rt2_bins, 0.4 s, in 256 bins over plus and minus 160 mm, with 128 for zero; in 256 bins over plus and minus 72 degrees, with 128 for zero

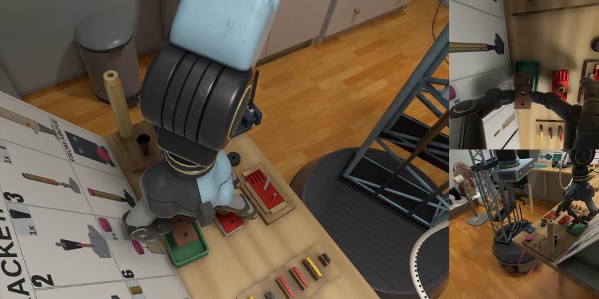R 596 -356 65, 9 -5 -99, -87 47 -10, 26, tips 0 -27 158, 30 111 167, 0 22 161, -30 111 167. Camera 744 -207 578, -49 -28 -83, -58 81 7

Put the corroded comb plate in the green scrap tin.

0 125 129 118 128 127 128 237 128 128 128 128 128 128 128 128 128 128 128 128
